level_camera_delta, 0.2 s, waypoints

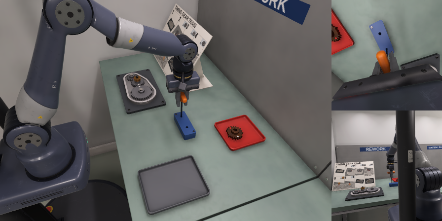R 50 556 619, 0 100 -1, -98 0 -22, 17. Base. Camera 664, -1 69 72, 100 2 0

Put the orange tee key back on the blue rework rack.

R499503500500500500483 B500501501
